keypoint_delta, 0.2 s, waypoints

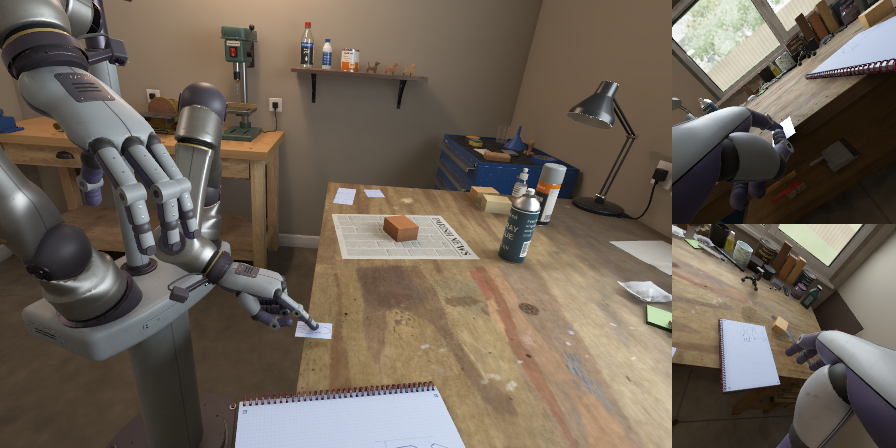R -207 171 359, 0 100 0, 86 0 -52, 106, tips 17 -25 128, 30 128 130, 5 129 130, -19 129 126. L -81 483 556, 34 94 -2, -94 34 3, 0, tips 36 -86 104, 30 -127 132, 5 -28 84, -11 -25 77. Camera 1365, 3 41 91, 100 -6 0

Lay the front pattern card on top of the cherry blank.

Rt500499499i500500500r500500500 L498501500497501501497502501t500500501i499505502m500500500r500500500
